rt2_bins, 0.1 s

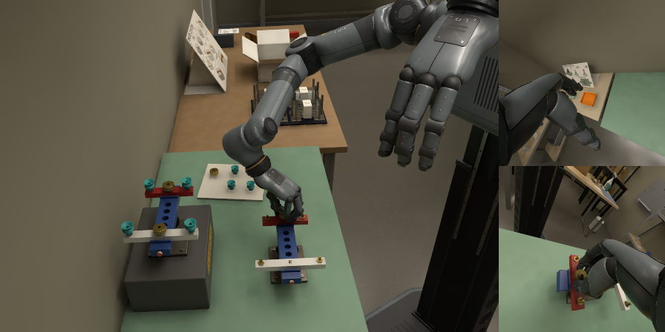R 480 -193 112, 0 0 -100, -50 87 1, 18, tips 16 29 123, 25 64 124, 6 64 123, -13 40 62. L 574 217 589, 0 0 -100, -95 -31 0, 96, tips 17 13 122, 29 -106 123, 6 -107 125, -18 -107 121. Base. Camera 982 519 875, -40 -71 -58, -85 52 -4

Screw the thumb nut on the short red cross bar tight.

0 128 129 128 127 128 89 246 128 126 129 128 129 129 128 129 128 128 128 127 128 128 128 128 128 128 0 128 128 128 128 128 128 128 128 128 128 128 128 128 128 128
